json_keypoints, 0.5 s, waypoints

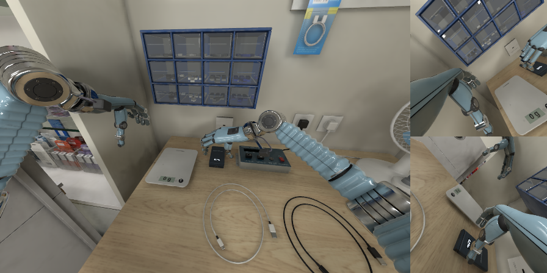R 615 25 70, 23 -1 -97, 12 99 2, 90, tips 16 36 127, 25 142 128, 6 142 128, -11 143 122, -27 145 106. L 513 299 214, 0 0 -100, -100 0 0, 108, tips 16 -23 126, 25 -155 127, 6 -155 127, -11 -156 122, -28 -156 103. Camera 164 14 433, 84 13 -53, 15 -99 0
{"right": {"points": [586.9, 26.8, 187.0, 608.2, -29.2, 69.3, 621.8, 80.0, 71.3], "thumb": [16.1, 35.7, 126.7], "index": [24.8, 142.1, 127.9], "middle": [6.5, 142.5, 127.5], "ring": [-11.3, 143.0, 122.5], "little": [-27.2, 145.4, 105.8]}, "left": {"points": [513.5, 298.8, 333.6, 449.5, 298.8, 213.6, 577.5, 298.8, 213.6], "thumb": [16.1, -22.9, 126.4], "index": [24.9, -155.2, 127.3], "middle": [6.5, -155.1, 127.3], "ring": [-11.4, -155.8, 122.4], "little": [-28.0, -155.7, 103.1]}}

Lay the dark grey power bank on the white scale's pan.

{"right": {"points": [601.1, 30.7, 169.4, 631.7, -24.6, 53.3, 631.8, 86.0, 53.4], "thumb": [16.2, 35.4, 126.6], "index": [24.8, 142.3, 127.8], "middle": [6.5, 142.9, 127.5], "ring": [-11.4, 142.8, 122.5], "little": [-27.2, 145.4, 105.7]}, "left": {"points": [513.5, 298.7, 333.7, 449.4, 298.7, 213.7, 577.4, 298.7, 213.6]}}
